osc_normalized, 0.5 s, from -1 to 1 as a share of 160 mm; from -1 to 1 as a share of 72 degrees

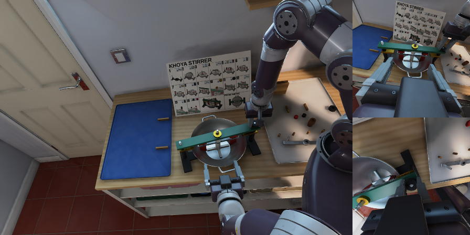R 274 -380 165, 0 0 -100, -97 -23 0, 30. L 381 -131 228, 29 -87 -40, -95 -32 0, 94. Base. Camera 339 147 937, 29 -52 -80, -95 -26 -18

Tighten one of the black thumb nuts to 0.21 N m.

[0.006, 0.009, 0.003, 0.005, 0.003, -0.659, 0.46, 0.002, 0.001, -0.001, 0.000, 0.000, 0.000, -1.00, 0.000, 0.000, 0.000]
